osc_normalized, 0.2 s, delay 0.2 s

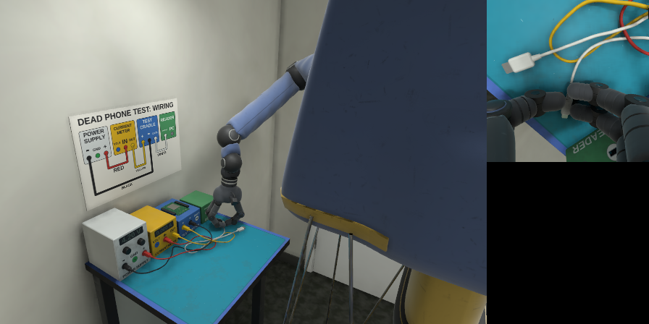R 571 -181 7, 8 9 -99, 61 78 12, 3, tips 0 -14 159, 15 8 159, -15 14 161. Camera -67 614 660, 53 -77 -35, -82 -57 1

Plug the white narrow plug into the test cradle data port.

[-0.005, 0.000, 0.026, 0.000, 0.000, 0.000, 1.00, 0.000, 0.000, 0.000, 0.000, 0.000, 0.000, 0.000, 0.000, 0.000]
